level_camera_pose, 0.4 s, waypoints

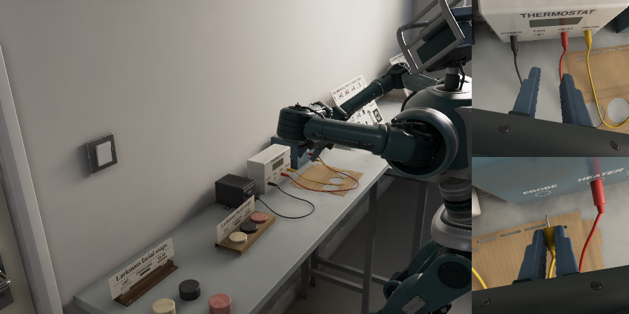R 285 702 1701, -36 90 25, 57 0 82, 11. L 188 604 1493, -31 86 41, 80 0 61, 24. Base. Camera 1604, -2 37 93, 100 4 0
R571675675464590525557500582011 L547651623469586541580500561024 B500500500

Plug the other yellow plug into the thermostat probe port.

R570676676464590525557500582000 L547651623469586541579500561024
